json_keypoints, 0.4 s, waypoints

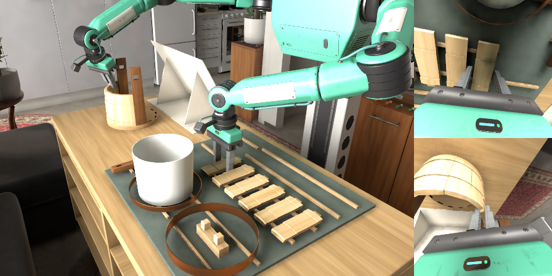R 620 -543 137, -38 -15 -91, 27 -96 4, 10. L 580 52 31, 0 0 -100, -15 -99 0, 51. Base. Camera 1166 651 541, -59 -67 -45, -75 66 0
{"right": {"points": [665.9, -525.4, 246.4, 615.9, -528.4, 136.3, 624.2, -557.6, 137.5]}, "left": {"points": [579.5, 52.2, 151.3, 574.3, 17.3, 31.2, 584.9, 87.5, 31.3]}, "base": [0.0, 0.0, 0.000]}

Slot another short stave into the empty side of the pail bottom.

{"right": {"points": [665.8, -525.3, 234.8, 617.0, -533.1, 124.9, 622.8, -552.7, 125.7]}, "left": {"points": [579.5, 52.0, 150.7, 575.6, 27.1, 30.6, 583.2, 77.6, 30.8]}, "base": [0.0, -0.1, 0.000]}
